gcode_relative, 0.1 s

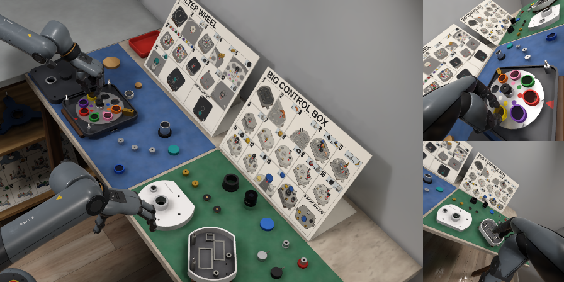R 465 -317 1073, 0 0 -100, 100 0 0, 96, tips 17 -13 122, 29 106 123, 6 107 125, -18 107 121. L 524 331 918, 0 0 -100, -92 38 0, 3, tips 17 -33 123, 25 -60 125, 6 -44 74, -13 -40 66. Base. Camera 291 -1117 2180, 30 64 -71, 93 -35 8

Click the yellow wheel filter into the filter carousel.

T2 G91 G1 X0.1 Y0.0 Z-1.2 A0.0 B0.0 C0.0 S2.7
